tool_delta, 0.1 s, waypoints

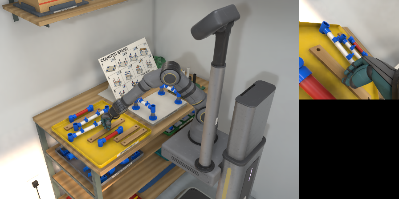R -228 1066 1287, 0 100 0, -73 0 69, 9, tips 13 29 105, 18 50 106, 4 50 105. Base. Camera 1097, 0 57 82, 100 0 0

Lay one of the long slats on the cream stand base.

R499506499501501496527t500484500i500516500m500516500 B500500500
